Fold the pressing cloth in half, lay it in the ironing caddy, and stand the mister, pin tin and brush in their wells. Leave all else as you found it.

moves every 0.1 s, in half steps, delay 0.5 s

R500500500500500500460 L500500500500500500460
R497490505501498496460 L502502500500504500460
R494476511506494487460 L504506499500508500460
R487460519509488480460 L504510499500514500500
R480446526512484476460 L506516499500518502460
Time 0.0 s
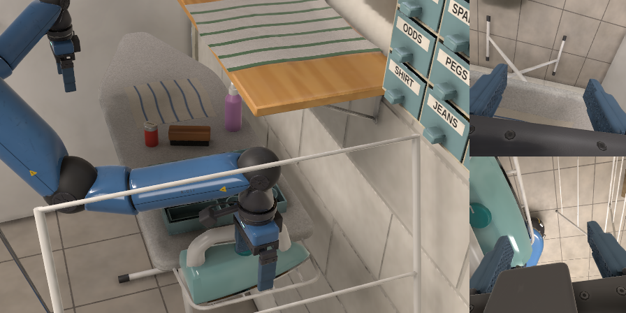C536 R512725467500600500537500407094e433676467 L391725639500600500463500593094e349690575

R469440542514480475472 L510520498498524502463
R455442559512476478500 L512522500498530502500
R446456572511472484500 L512524500501532504500
R439474582508472490500 L514526498501532504500
R436490586507472493500 L515524495499532504500
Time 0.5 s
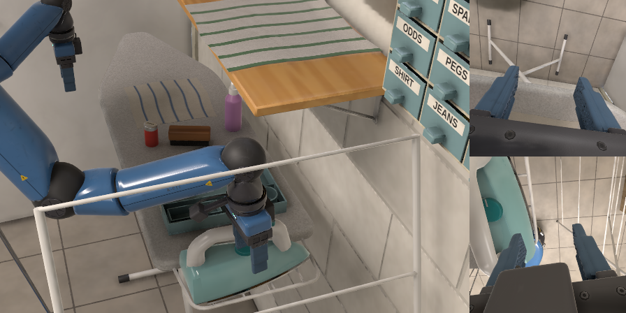C536 R510717471514599507545500410045e425681467 L392728639499600500472500596054e349690575

R434498587505472495500 L515524493499532506500
R434504589506472497500 L517522491501532508500
R435508591506472497500 L518518489501532508500
R436514588504472497500 L518514487501532508500
R438518588504472499500 L517510483503532508500
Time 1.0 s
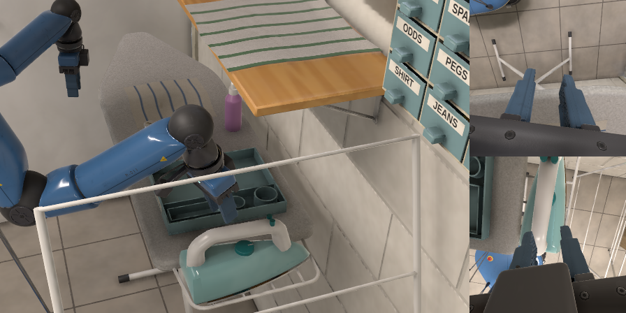C536 R495707491524595520565499424032e409687470 L396735638495600500502500600031e351690576

R439520590504472499500 L517504481503532508500
R441522590504472499500 L519498478504532510500
R443524591504472499500 L519494480506532511500
R443528591504472499500 L522494484506534511500
R445528593502472500500 L524492488506534509500
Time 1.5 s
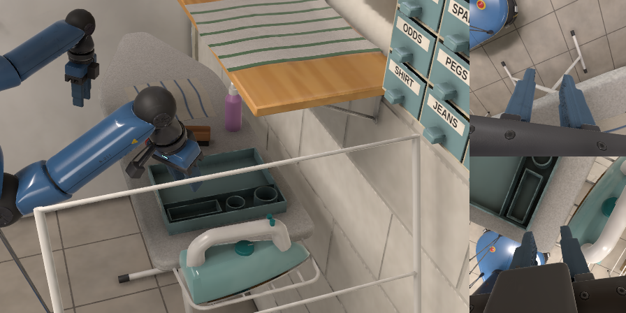C536 R477710515521593530583500444032e398689472 L401739635488599504532500595031e352690576

R447526592502472502500 L525490492508532509500
R449526594502472502500 L526492496510532510500
R449526594502472500500 L528492499510532510500
R452524596502472500500 L529492503512532510500
R452524596502472502500 L529490505514532510500
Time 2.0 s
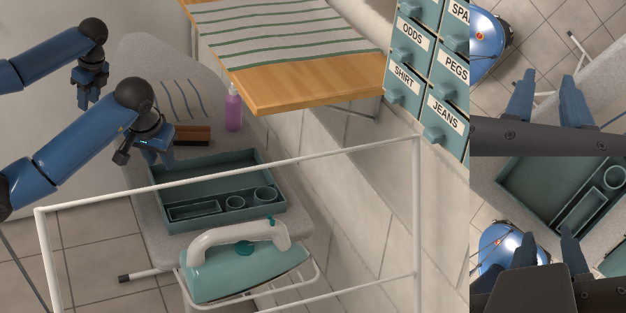C536 R461717540513592536595499468032e393690474 L407738630481597514561500580031e354690575

R455520591502474502500 L527490505514530510500
R461518582502478500500 L526492508512528508500
R469514566502482500500 L519496507511522506500
R478510547500486500500 L515496504509516503500
R486506527500492500500 L508496501504510501500
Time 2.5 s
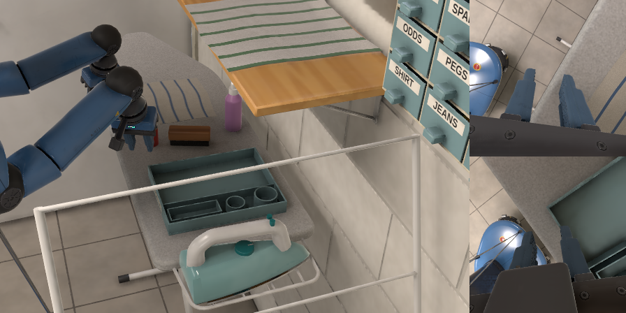C536 R448724566502592539600500494032e397688483 L415736630478593531582500557031e357689574

hold
hold
hold
L500500500
B501501500
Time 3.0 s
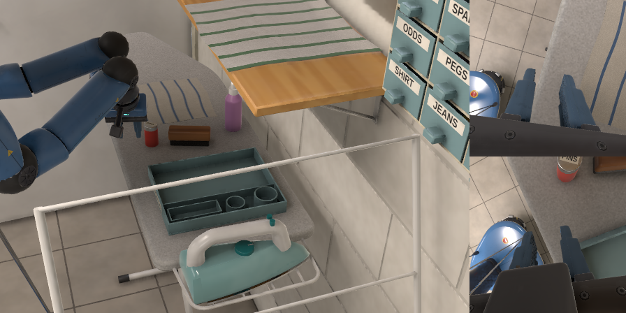C536 R440727582497592539600500509032e400686492 L420734631481588543591500541031e358689574

B504506498
R500500502 B510516495
B517527492
B523536489
B528543487
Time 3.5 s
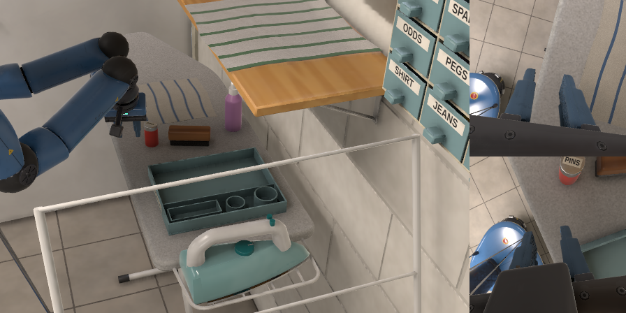C536 R440727582496592539600500509032e400686492 L420734631481588543591500541031e358689574

B532548485
B534551484
B534551484
B532549484
B529545485
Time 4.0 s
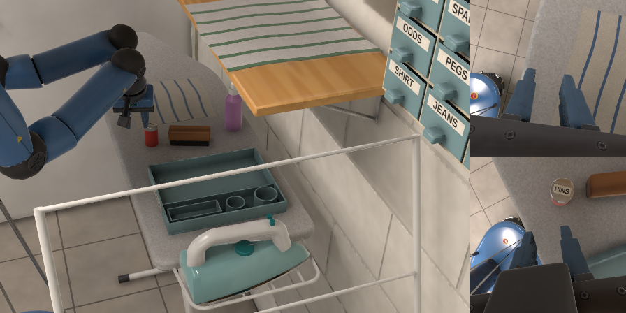C536 R445727594498592540600500506032e402686503 L426734644482588544592500538031e362689586

B525539488
B521531491
B514522493
B507511496
hold
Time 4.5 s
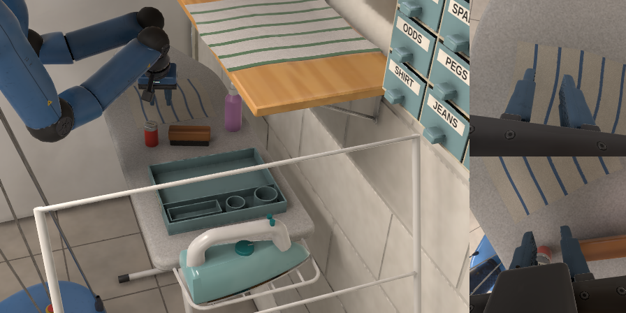C536 R457728621500592539600500500032e408686532 L441735672485588544595500532031e374689617

hold
hold
hold
hold
hold
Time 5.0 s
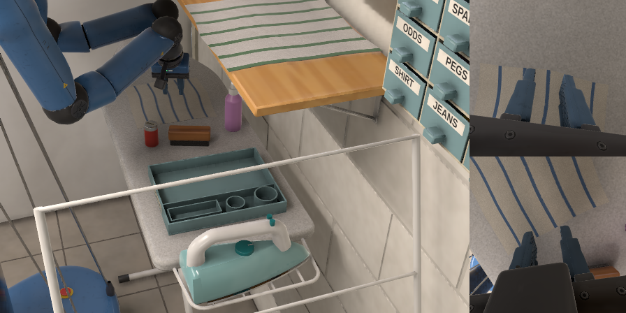C536 R463728633501592539600500497032e413686548 L449735684486588544595500530031e381689633

hold
hold
hold
R499514504500492500500 L500506498
R499532516500482500500 L500518502
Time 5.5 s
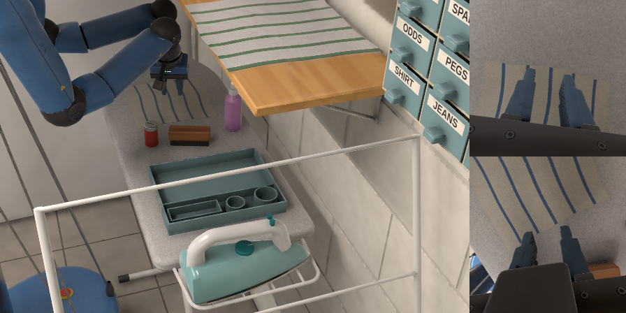C536 R463728632501592539600500497032e413686547 L449734684486588545595500530031e381689633

R499548527498474500500 L501530506500502500500
R499558529498472500500 L503538506
R500562524498474500500 L501542504500502500500
R499560518498476498500 L500540502502502500500
R498550513500484498500 L500536500
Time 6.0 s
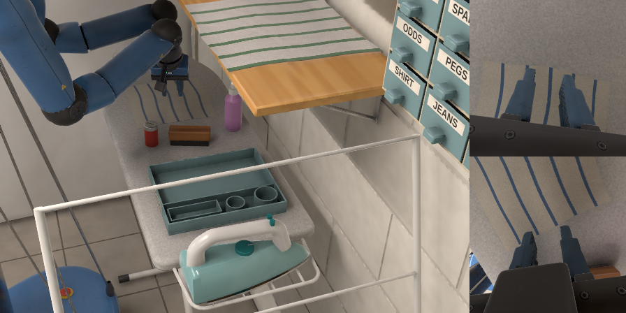C536 R463731633498592540600500504032e414685549 L448736683486588545595500530031e381689633

R499538506502492500500 L500532500
R500528502 L500526500
R500520500 L500518500
L500510500
R500502500
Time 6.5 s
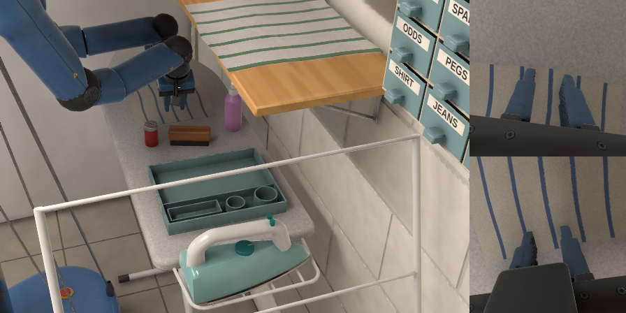C536 R463747640490593536596500527032e419681556 L449747685486588546596500528031e381689633

hold
hold
hold
hold
R500502502
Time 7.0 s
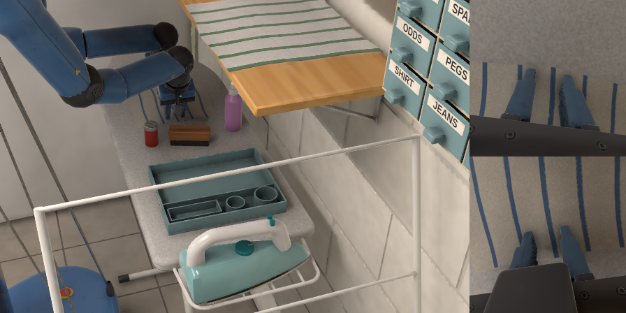C536 R463752640489592537596500528032e420680557 L449751684487588546596500528031e381689633

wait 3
L500504500
R500504502 L498506500
hold
R500504502500500500490 L498506502498500500490
R500504502498500500490 L498506502498500500490
R500504502498500500490 L498508502500500500490
hold
R500504502500500500490 L498508502500500502490
R500504502500500500490 L498508502498500502490
R500506502500500500490 L498508502498500500490
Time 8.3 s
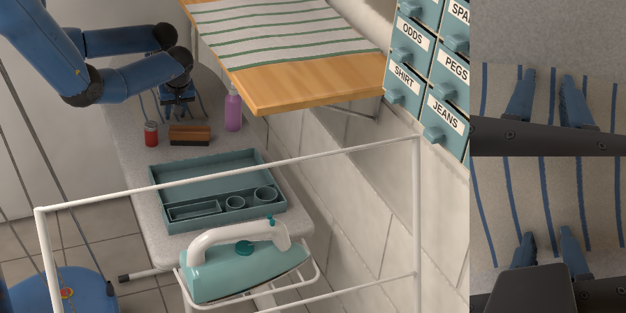C536 R463752640490592537596500528032e420680558 L449751685487588546596500528031e381689634

R500506502500500500490 L498508500500500500490
R500504500500500500490
R500504500500500502494 L498508502498500500494
R500506502500500502495 L498508502498500500494
L498508502500500500494
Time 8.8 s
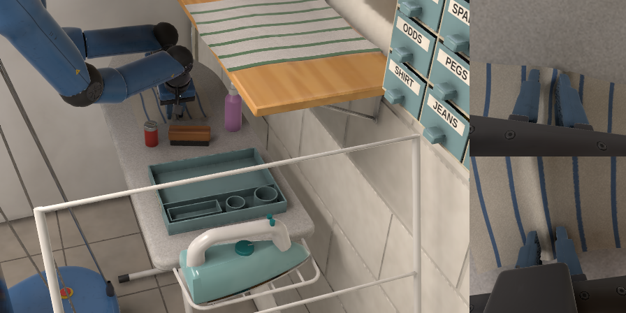C536 R463752640490593536596500528022e420680558 L449751685487588546596500528022e381689634

hold
hold
L498508502498500502500
hold
R500504500
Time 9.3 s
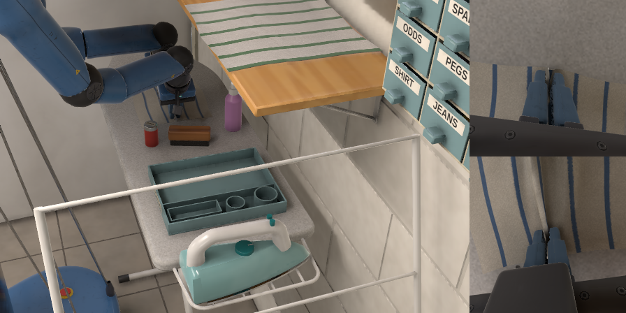C536 R463752640489592537596500528007e420680558 L449751685487588546596499528007e381689634

R500506500
hold
hold
hold
hold
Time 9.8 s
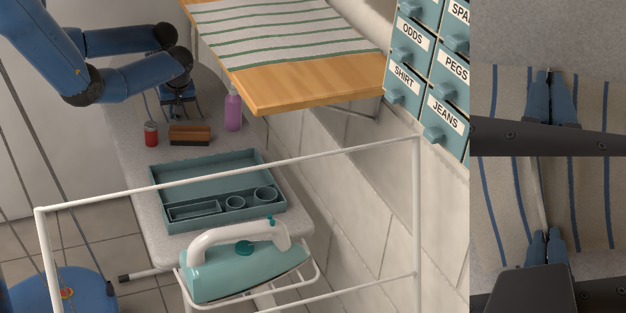C536 R463752640489592537596500528007e420680558 L449751685487588546596500528007e381689634

hold
hold
hold
hold
hold
hold
hold
hold
R500508502
hold
R500506500
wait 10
R500508502
hold
R500506500
hold
hold
hold
hold
hold
hold
R500480500 L498482500
R500454500498500500500 L500456500
R500438500 L504438499502502498500
R497434494500504498500 L503436495501506496500
R492434489501512494500 L509434494504512487500
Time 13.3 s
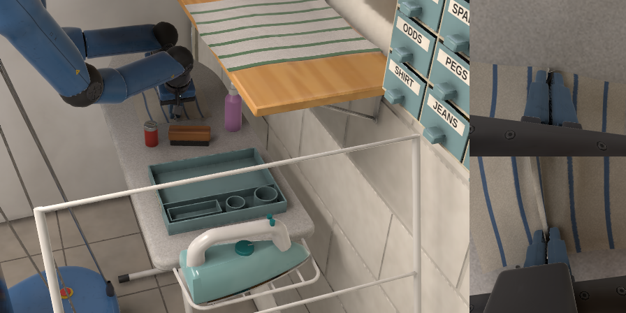C536 R463752640490592537596500528007e420680558 L449751685487588546596500528007e381689634

R485436486501520492500 L517434493505520481500
R482434481501524492500 L522436488504524477500
R484434476501526492500 L527436483504526477500
R485438470501528492500 L528436475504528477500
R481440463499528492500 L529438467502528477500
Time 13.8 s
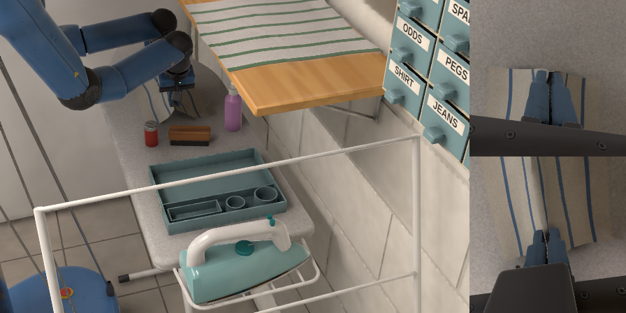C536 R462738640492593537597499525007e417682554 L450738684491588547597497525007e378690632

R480444455499530494500 L531444454500528478500
R479448449499530496500 L529448444499530480500
R478452443499532496500 L527452436499532482500
R475458439498532498500 L526460428497532484500
R475466437498534500500 L529466422497534484500
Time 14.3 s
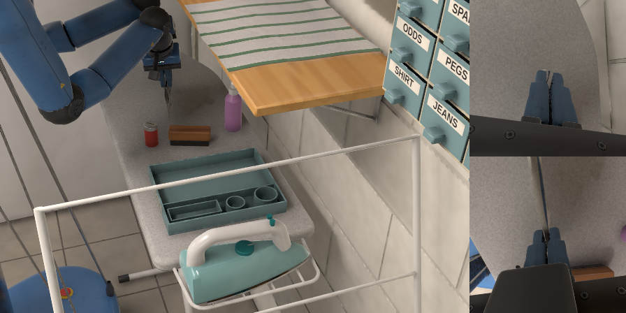C536 R458720633509592537600490501007e409687546 L457720679522585548597475500007e369690629

R478476435498536500500 L530474416496534487500
R486488433500536500500 L539486412496534490500
R497500434500534502500 L549500410497534492500
R505510438501534504500 L555510409497536494500
R512514443501534506500 L559516410497536496500
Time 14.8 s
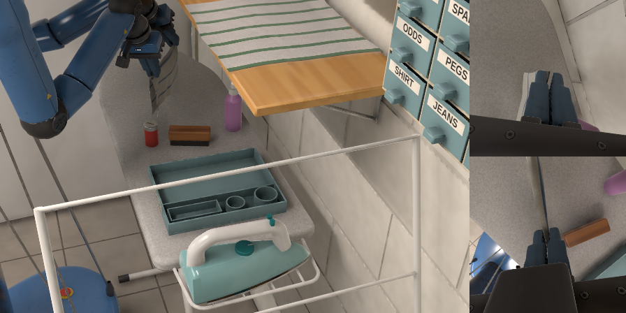C536 R452707619521592533596487475007e403689539 L464707664546580538588460476007e363690628

R518518450503534506500 L560518414500534498500
R518520454505534505500 L561520416500534500500
R519520456505534505500 L559520417500534500500
R521520458507534505500 L558520415502534502500
R523522459509534507500 L556522415505534503500
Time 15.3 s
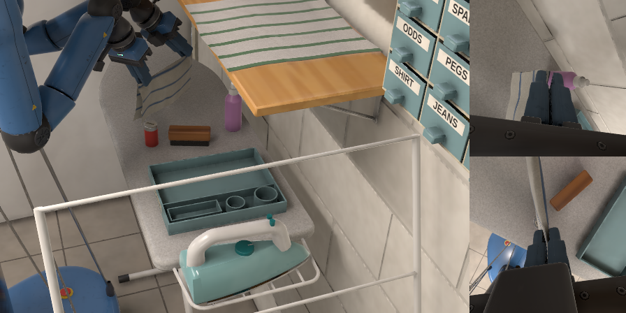C536 R450705600530592524580489442007e395690526 L477705637564576516570452448007e366690629

R524520461509534507500 L555522417507534503500
R524520465509532507500 L551522422507532503500
R523518472509530505500 L546520429507530503500
R519514478509524503500 L535514445507524503500
R513510483506516501500 L523510459506516501500
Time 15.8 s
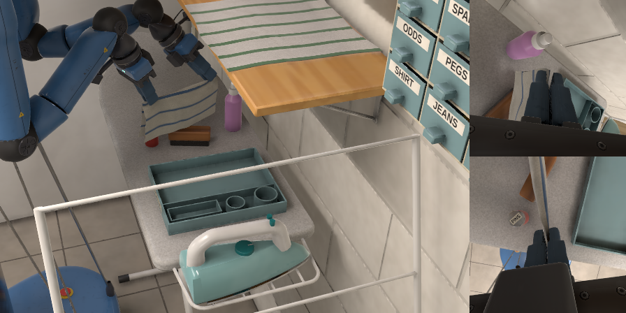C536 R455710587532593519557497418006e390690520 L493710614565576496551453428007e381689626

R508506490504510501500 L514506473504510501500
R505504493502506502500 L509504482502508502500
R504502497502504500500 L505502491
hold
hold
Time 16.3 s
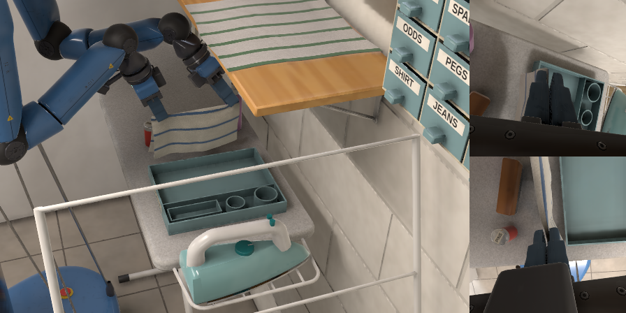C536 R461715580532593518535507406006e388690519 L504715596561578485532459415006e392686622

hold
hold
hold
R498498498 L500500502
hold
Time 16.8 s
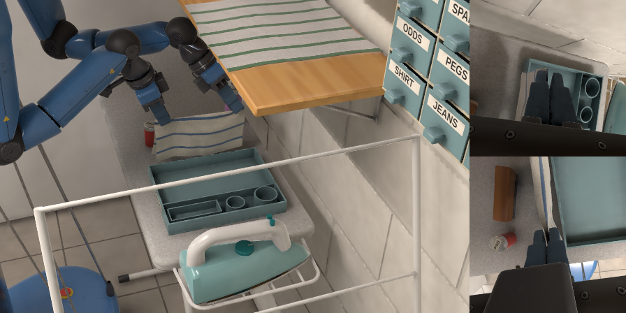C536 R463716578532593519529509405006e387690518 L507716591559579483527461412006e396685621

hold
hold
hold
hold
hold
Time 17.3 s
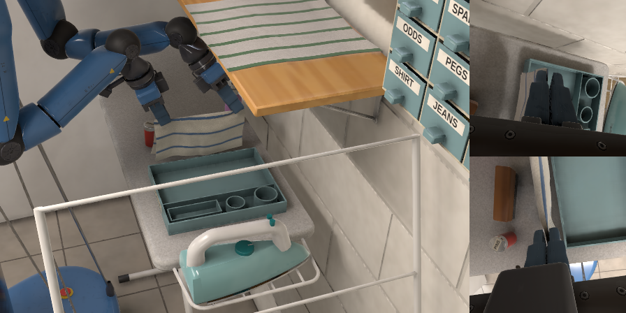C536 R463716578533593519529509405006e387690518 L507716592559579483527461412006e396685621

hold
hold
hold
hold
hold
